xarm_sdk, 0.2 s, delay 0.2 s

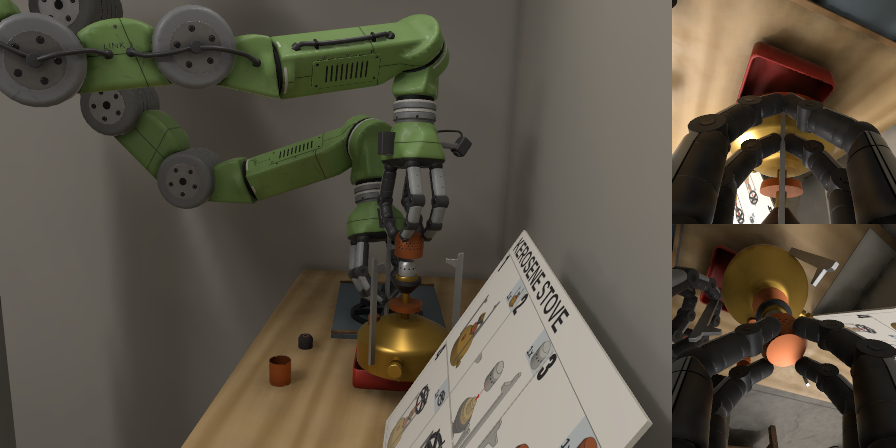R 644 15 227, 0 -20 -98, 48 -86 18, 8, tips 20 -9 144, 18 15 146, -18 17 147, -18 -17 146. L 608 96 101, 14 -35 -93, 93 38 0, 0, tips 19 4 145, 18 -6 146, -18 -7 146, -18 6 147. Base. Camera 622 -833 427, -9 97 -22, 99 10 2
right.set_servo_cartesian([644.5, 15.3, 227.1, 169.7, 5.2, 28.0])
right.set_gripper_position(53)
right.move_thumb(20.1, -9.4, 143.5)
right.move_index(18.4, 14.5, 145.6)
right.move_middle(-18.4, 16.6, 146.6)
right.move_ring(-18.4, -16.9, 145.5)
left.set_servo_cartesian([608.2, 96.4, 100.5, 180.0, 22.0, 112.1])
left.set_gripper_position(0)
left.move_thumb(18.6, 3.8, 144.9)
left.move_index(18.4, -5.6, 145.6)
left.move_middle(-18.4, -7.3, 146.4)
left.move_ring(-18.4, 6.0, 146.7)
base.move(0.0, 0.0, 0.0)

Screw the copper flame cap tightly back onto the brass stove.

right.set_servo_cartesian([644.5, 15.4, 225.7, 168.2, 5.4, 25.4])
right.set_gripper_position(0)
right.move_thumb(18.2, 9.7, 132.8)
right.move_index(27.4, -19.7, 124.6)
right.move_middle(-18.4, -19.4, 125.0)
right.move_ring(-18.4, 19.9, 124.5)
left.set_servo_cartesian([608.3, 96.3, 101.2, 180.0, 22.1, 112.1])
left.move_thumb(18.6, -19.8, 129.7)
left.move_index(18.4, 28.8, 121.2)
left.move_middle(-18.4, 29.2, 120.8)
left.move_ring(-18.4, -32.0, 119.4)
